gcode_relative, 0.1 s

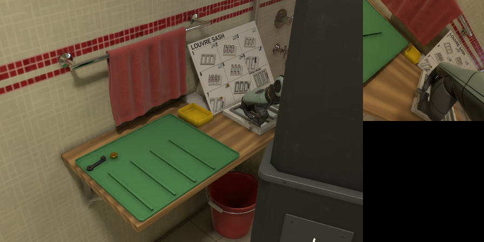R 431 253 66, 24 -1 -97, 53 84 12, 0, tips 22 45 128, 25 68 130, 8 54 76, -14 51 68. Base. Camera -752 54 832, 77 32 -55, 38 -93 0

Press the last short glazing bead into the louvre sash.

G91 G1 X15.9 Y-7.7 Z-1.3 A-0.3 B-0.3 C-0.1 S0.0
